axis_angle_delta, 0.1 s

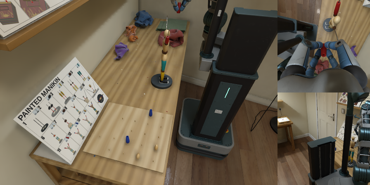R -137 378 437, -18 -4 -98, 53 84 -13, 16, tips 0 -17 157, 17 0 158, 0 18 157, -18 0 157. Base. Camera -1164 309 758, 70 20 -68, 27 -96 0

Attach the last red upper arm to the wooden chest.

position: -0.3 1.5 0.0; rotation: -0.03 1.00 0.00 3.9; gripper: 0.1; thumb: 0.0 0.3 -0.2; index: -0.5 0.0 -0.2; middle: -0.1 -0.4 -0.2; ring: 0.5 0.1 -0.2
base: 0.0 0.0 0.0
